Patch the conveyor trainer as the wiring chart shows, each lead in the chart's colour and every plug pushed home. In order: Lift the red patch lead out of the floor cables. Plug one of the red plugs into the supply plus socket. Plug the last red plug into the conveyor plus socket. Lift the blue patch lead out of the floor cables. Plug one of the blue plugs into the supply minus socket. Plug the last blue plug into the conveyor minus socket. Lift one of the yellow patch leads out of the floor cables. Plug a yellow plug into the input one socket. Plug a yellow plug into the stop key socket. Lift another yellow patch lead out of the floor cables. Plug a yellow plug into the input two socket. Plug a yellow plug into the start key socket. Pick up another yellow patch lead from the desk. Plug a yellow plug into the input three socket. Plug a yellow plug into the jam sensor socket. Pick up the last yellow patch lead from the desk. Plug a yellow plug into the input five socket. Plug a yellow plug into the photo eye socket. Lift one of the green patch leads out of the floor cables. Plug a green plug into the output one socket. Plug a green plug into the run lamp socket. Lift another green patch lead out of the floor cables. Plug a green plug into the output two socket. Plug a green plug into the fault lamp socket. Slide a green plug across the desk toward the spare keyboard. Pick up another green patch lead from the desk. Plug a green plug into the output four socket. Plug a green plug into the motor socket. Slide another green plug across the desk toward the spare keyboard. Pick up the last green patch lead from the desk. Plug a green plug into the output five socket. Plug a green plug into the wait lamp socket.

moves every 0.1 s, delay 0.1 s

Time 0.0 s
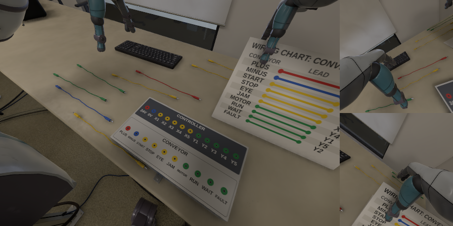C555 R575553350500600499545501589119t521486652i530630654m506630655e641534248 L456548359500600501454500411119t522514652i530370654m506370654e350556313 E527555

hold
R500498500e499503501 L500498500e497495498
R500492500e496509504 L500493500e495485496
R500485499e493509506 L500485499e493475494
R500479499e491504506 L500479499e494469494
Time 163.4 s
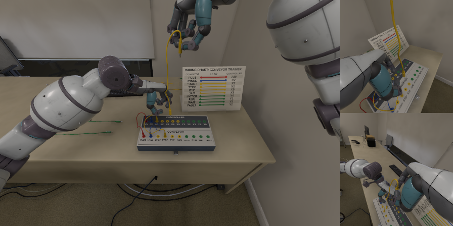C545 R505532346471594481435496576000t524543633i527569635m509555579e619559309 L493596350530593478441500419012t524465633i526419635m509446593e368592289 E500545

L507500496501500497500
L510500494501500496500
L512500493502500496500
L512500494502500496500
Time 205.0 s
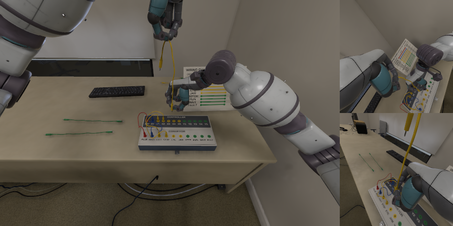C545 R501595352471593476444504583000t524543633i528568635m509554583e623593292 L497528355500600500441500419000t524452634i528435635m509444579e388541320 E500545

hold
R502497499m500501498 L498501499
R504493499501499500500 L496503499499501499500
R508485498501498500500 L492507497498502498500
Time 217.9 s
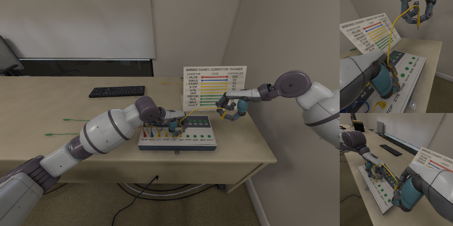C545 R558605347468593479444500583000t526543633i527568635m509556579e657581249 L514634349528594480434504425000t524456633i528431635m509445579e383613286 E500545

hold
L499501499
Rt502519490 L498502499499500499500
L498504499
L499505500
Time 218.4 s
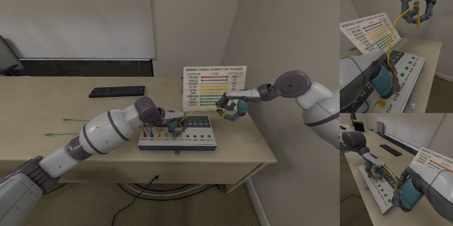C545 R558605347469593479444500583000t525544633i527568635m509556579e657581249 L514635348529593479434504425000t524456633i528431635m509445579e383613286 E500545

L500506500
L500506500
L500506500
L499506500
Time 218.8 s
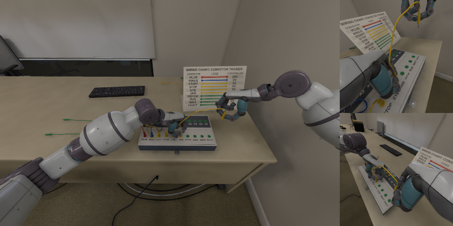C545 R558605347469593479444500583000t525544633i527568635m509556579e657581249 L514637348529593479434504425000t524456633i528431635m509445579e383614285 E500545

L500507500
L500509500
L500509499
L500510499
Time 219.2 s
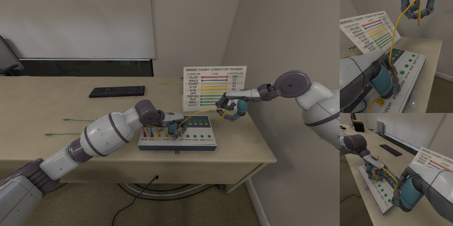C545 R558605347469593479444500583000t525544633i527568635m509556579e657581249 L514639349529593479434504425000t524456632i528431635m509445579e383615284 E500545

L500511499
L500513499
L500514499t503482492i503518489m500499500
L500501501500500500500
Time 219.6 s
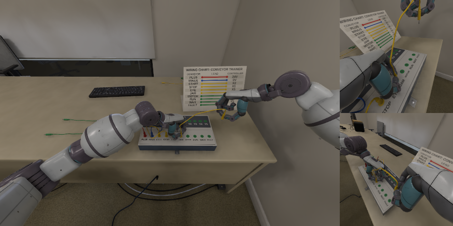C545 R558605347469593479444500583000t525544633i527568635m509556579e657581249 L514640349530593479434504425000t525456632i528431635m509445579e383615284 E500545

L500500500
hold
hold
hold
hold
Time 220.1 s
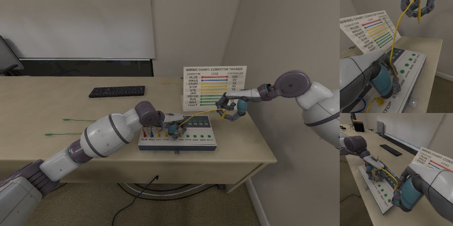C545 R558605347469593479444500583000t525544633i527568635m509556579e657581249 L513640349529593480434504425000t525456633i529431635m509444579e383615283 E500545

Lt502483491i502517490
L501502499t501491496i501508496
Lt501500500i500501500
Lt500501500i500499500
Lt500501500
Lt500501500i500499500
Rt501519490 Lt500502500i500499500
Lt500506500i499494499m500500501
